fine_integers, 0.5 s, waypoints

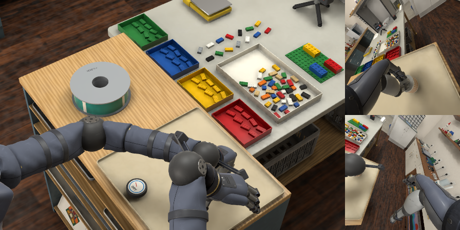R 596 4 1167, 0 0 -100, 100 0 0, 96, tips 15 -12 123, 21 106 124, 4 106 125, -13 107 122, -28 104 102. L 706 239 927, 0 0 -100, -77 -64 0, 8, tips 15 -33 124, 21 -56 126, 4 -56 126, -12 -50 122, -28 -52 109. Camera 250 -602 2218, 22 63 -74, 95 -30 3
59621,438,116665,-22213,-22212,13,9600,1493,-1194,12309,2112,10564,12424,394,10617,12530,-1256,10667,12163,-2816,10435,10223,70569,23880,92696,-28412,13349,73,775,1537,-3302,12417,2118,-5555,12594,365,-5599,12571,-1212,-4995,12159,-2784,-5165,10948

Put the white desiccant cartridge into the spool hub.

59590,424,116686,-22215,-22213,5,9600,1493,-1193,12310,2112,10562,12425,394,10616,12531,-1256,10666,12164,-2816,10434,10224,70616,23871,95080,-28407,13361,69,0,1634,-4301,12113,2064,-4866,12360,397,-5267,12426,-1213,-4987,12159,-2770,-5207,10948
